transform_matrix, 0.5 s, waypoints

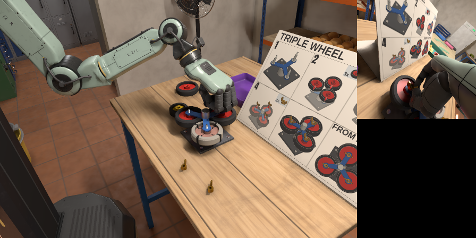R 665 -161 922, 4 -5 -100, 62 -78 7, 0, tips 22 43 129, 25 64 131, 8 52 89, -14 48 79. Camera 476 -818 1377, 8 82 -57, 98 -16 -9
matrix: 0.782 0.621 0.044 0.665 0.623 -0.780 -0.054 -0.161 0.001 0.070 -0.998 0.922; gripper: 0.000; thumb: 0.022 0.043 0.129; index: 0.025 0.064 0.131; middle: 0.008 0.052 0.089; ring: -0.014 0.048 0.079

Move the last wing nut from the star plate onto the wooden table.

matrix: 0.763 0.645 0.046 0.665 0.646 -0.761 -0.053 -0.153 0.001 0.070 -0.998 0.941; thumb: 0.023 0.049 0.126; index: 0.026 0.059 0.128; middle: 0.008 0.052 0.085; ring: -0.014 0.048 0.075
